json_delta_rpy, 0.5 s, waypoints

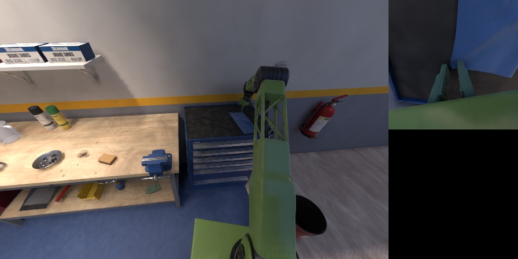R 1085 -102 962, 0 0 -100, -65 76 0, 20. Base. Head 8 42. Camera 23 206 1652, 74 10 -67, 14 -99 0

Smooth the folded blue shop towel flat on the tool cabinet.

{"arm": {"position": {"x": 0.1, "y": -0.1, "z": 5.0}, "rotation": {"roll": 0.0, "pitch": -0.1, "yaw": 0.1}}, "head": {"pan": 0.1, "tilt": 0.1}}
